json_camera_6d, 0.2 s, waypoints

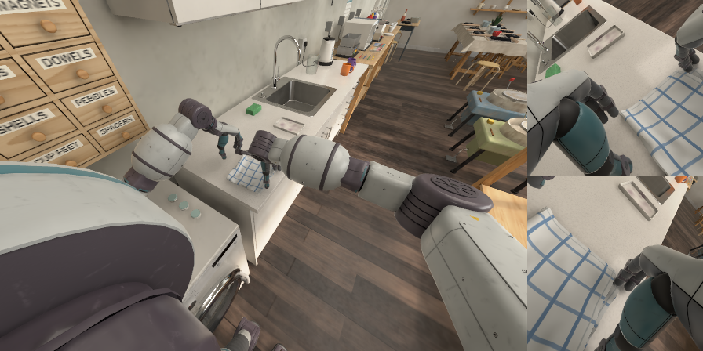R 38 -1 798, 7 76 65, 38 -62 69, 105, tips 22 -5 154, 29 120 155, 6 121 154. L -151 -114 813, -3 69 72, -59 57 -57, 68, tips 21 -14 153, 30 -102 154, 6 -102 154. Head 33 49. Camera 1534, 0 -66 -75
{"right": {"position": [0.038, -0.001, 0.798], "rotation": [-0.924, -0.197, 0.329, 0.377, -0.623, 0.686], "gripper": 0.105, "thumb": [0.022, -0.005, 0.154], "index": [0.029, 0.120, 0.155], "middle": [0.006, 0.121, 0.154]}, "left": {"position": [-0.151, -0.114, 0.813], "rotation": [0.808, 0.441, -0.390, -0.588, 0.574, -0.570], "gripper": 0.068, "thumb": [0.021, -0.014, 0.153], "index": [0.030, -0.102, 0.154], "middle": [0.006, -0.102, 0.154]}, "head": [0.576, 0.849]}

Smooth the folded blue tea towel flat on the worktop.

{"right": {"position": [0.039, 0.000, 0.798], "rotation": [-0.928, -0.190, 0.321, 0.367, -0.621, 0.692], "gripper": 0.104, "thumb": [0.022, -0.005, 0.154], "index": [0.030, 0.119, 0.154], "middle": [0.006, 0.121, 0.154]}, "left": {"position": [-0.137, -0.110, 0.843], "rotation": [0.790, 0.457, -0.409, -0.612, 0.548, -0.571], "gripper": 0.068, "thumb": [0.021, -0.015, 0.153], "index": [0.030, -0.102, 0.154], "middle": [0.006, -0.102, 0.154]}, "head": [0.576, 0.849]}
